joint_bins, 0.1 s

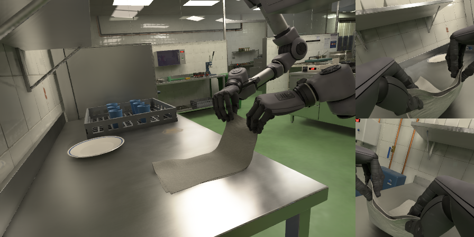R joints -40 -7 108 -107 35 109, 279 -48 128, 27 48 -84, 87 25 42, 0, tips 15 31 123, 20 45 124, 5 45 125, -11 47 122, -28 48 109. L joints -41 -5 108 -104 32 107, 276 62 127, 28 -47 -84, -88 22 -42, 0, tips 14 -37 126, 21 -52 126, 5 -52 126, -11 -48 122, -28 -48 110. Torso joints 670. Base. Camera 678 529 320, -33 -91 -25, -93 36 -10

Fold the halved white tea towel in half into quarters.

133 131 133 110 133 153 0 128 128 128 128 128 128 128 128 128 128 128 128 128 128 128 133 132 133 111 132 154 0 128 128 128 128 128 128 128 128 128 128 128 128 128 128 128 128 128 128 128
